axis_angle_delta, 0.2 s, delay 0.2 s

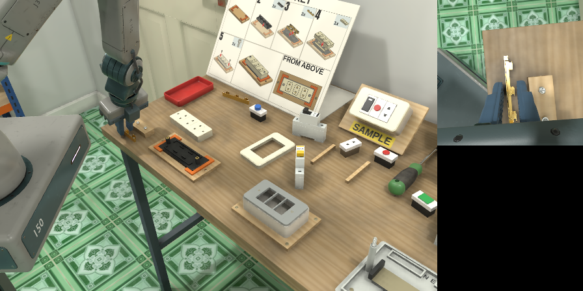R 205 349 22, -25 28 -93, 72 70 2, 16. Camera 551 -530 636, -10 79 -61, 99 5 -9

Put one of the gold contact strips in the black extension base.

position: 0.0 0.0 -0.1; gripper: 0.6
